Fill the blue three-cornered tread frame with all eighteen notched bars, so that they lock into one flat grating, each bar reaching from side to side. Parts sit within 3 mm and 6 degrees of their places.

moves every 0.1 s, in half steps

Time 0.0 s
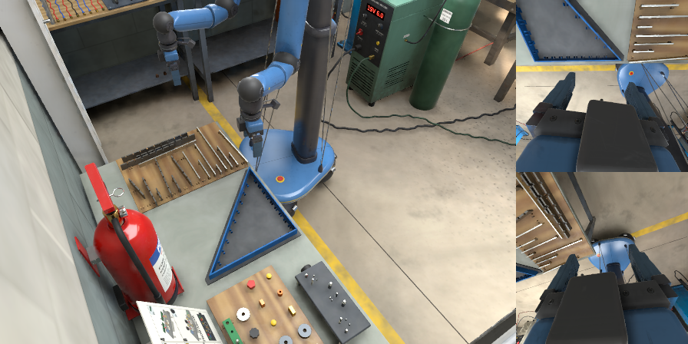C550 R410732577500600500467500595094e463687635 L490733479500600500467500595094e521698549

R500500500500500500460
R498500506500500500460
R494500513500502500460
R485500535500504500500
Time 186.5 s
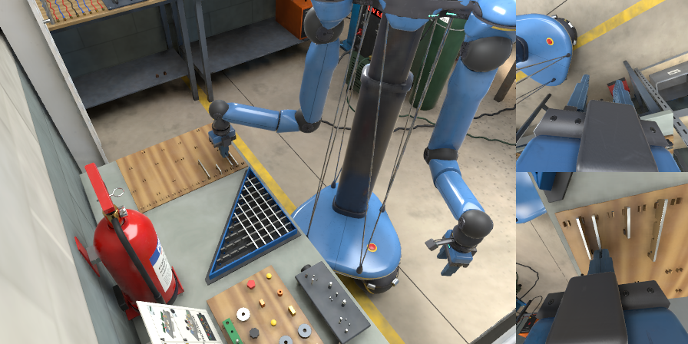C550 R460781515500600500414500449003e540731509 L637772386500600500491500400046e645730464

R500458500
R500468500
R500480500
hold
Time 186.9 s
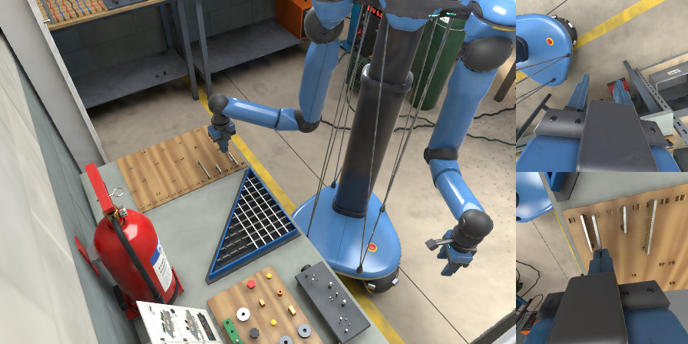C550 R460775515500600500414500449003e539731509 L637772386500600500491500400046e645730464

R498498499
hold
hold
R502494494
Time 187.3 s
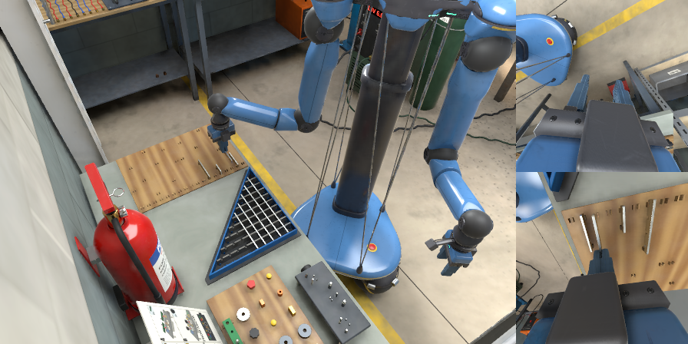C550 R460775514500600500414500449003e539731509 L637772386500600500491500400046e645730464

R505490483
R509486455
R513486427
R518492403502500501500
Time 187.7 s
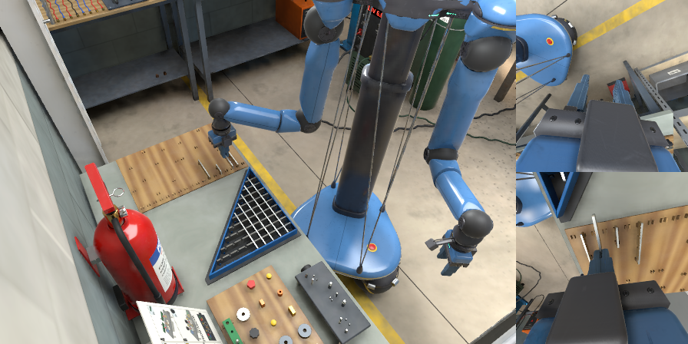C550 R462772505500600501414500449003e540731509 L637772386500600500491500400046e645730464

R522496390
R522498383
R522498383499500502500
R525500382
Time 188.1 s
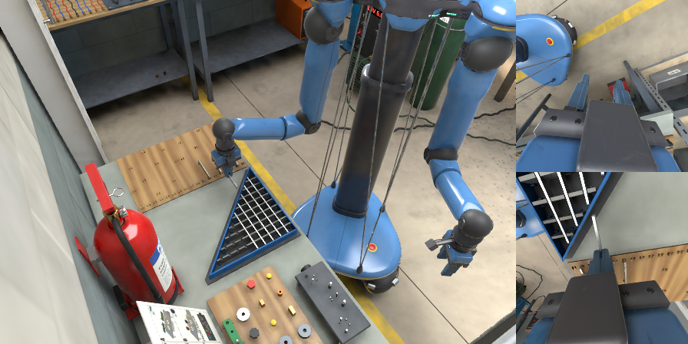C550 R467772477498600503414500449003e540731507 L637772386500600500491500400046e645730464

R525500380500500500500
R523500380
R523502382500500500500
R523500382
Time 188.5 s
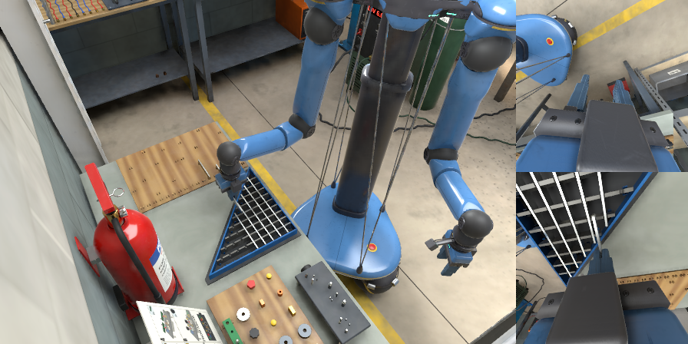C550 R473772450498600504414500449003e534730501 L637772386500600500491500400046e645730464

R525498382500500500500
R524498384
R520500389499500502500
R517502409
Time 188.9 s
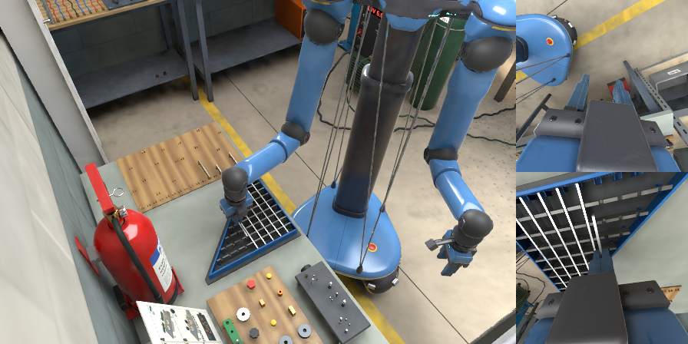C550 R478772426497600505414500449003e527727488 L637772386500600500491500400046e645730464

R514504433500500500500
R507506462
R502508486
R499508496
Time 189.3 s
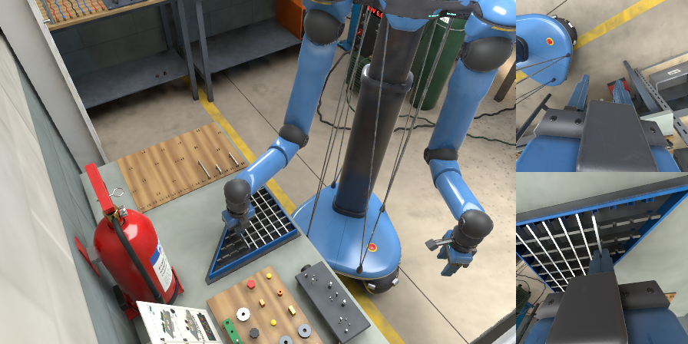C550 R479774419497600505414500449003e525725482 L637772386500600500491500400046e645730464

hold
hold
R499500502
hold
hold
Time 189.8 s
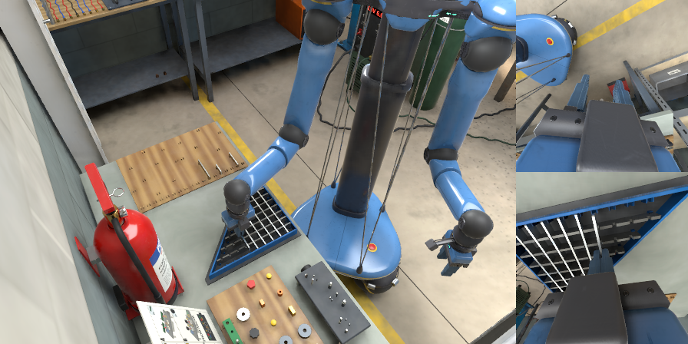C550 R479775419497600505414500449003e525725482 L637772386500600500491500400046e645730464

R500504500500502500500
R502510501
R502512501
R502512499
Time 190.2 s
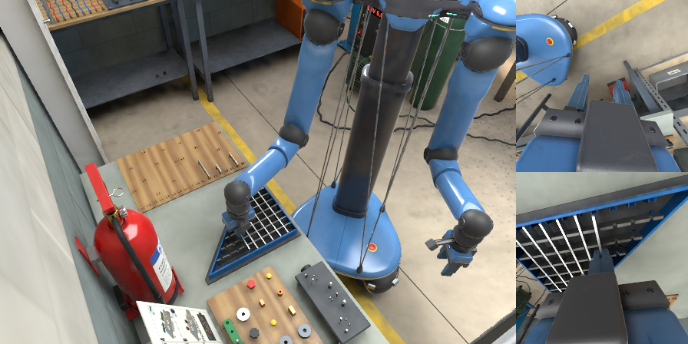C550 R479776419497600505414500449003e525725482 L637772386500600500491500400046e645730464

R504508495
R504504495
R503502497496500499500
R501504498493500496500
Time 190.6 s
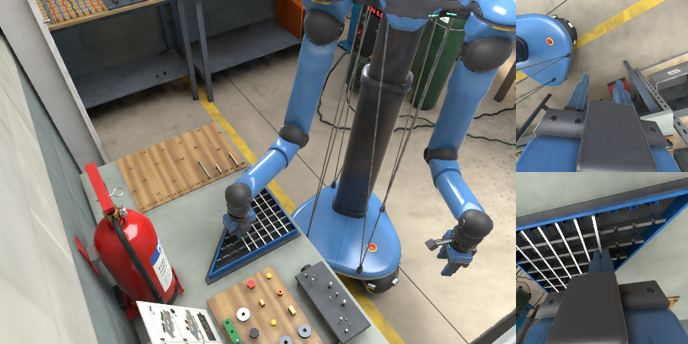C550 R480778418497600504414500450003e526725482 L637772386500600500491500400046e645730464

R500508500493500496500
R499510502
R499510502498500499500
R500510500
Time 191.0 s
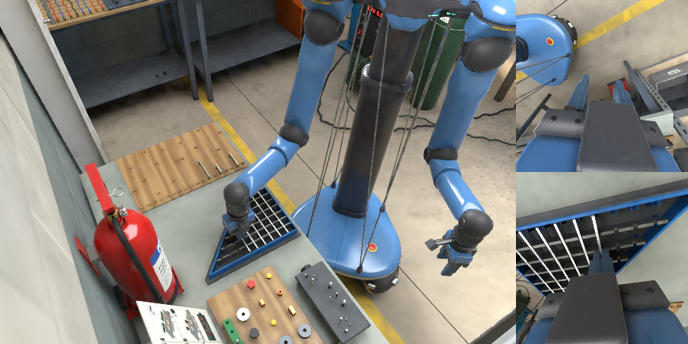C550 R479780418499600501414500449003e526725483 L637772386500600500491500400046e645730464

R500506500
hold
hold
R500502500498500499515
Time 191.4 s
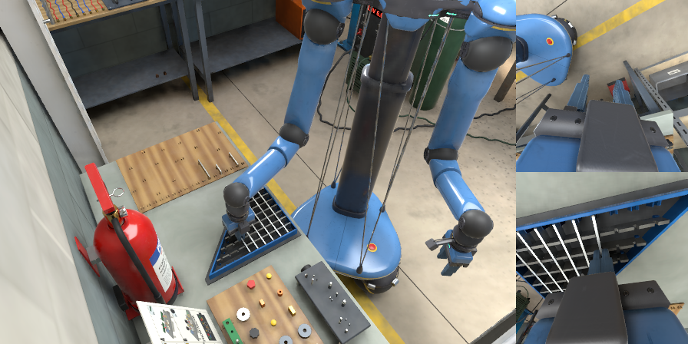C550 R479781418499600500414500449003e526725483 L637772386500600500491500400046e645730464

R500502500498500499510
R500502500500500500500
hold
hold
